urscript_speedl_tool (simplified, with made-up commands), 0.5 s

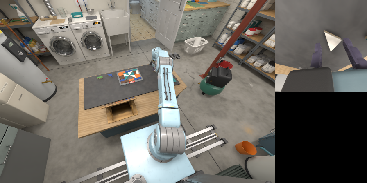R 170 690 807, 0 100 -1, 44 0 90, 45. Base. Camera 744, 0 80 60, 100 0 0

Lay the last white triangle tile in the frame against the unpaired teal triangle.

speedl(in_tool([-0.027, 0.022, 0.005, 0.01, 0.00, -0.17]), a=5)
rq_move(94)
set_base([0.000, 0.000, 0.000])
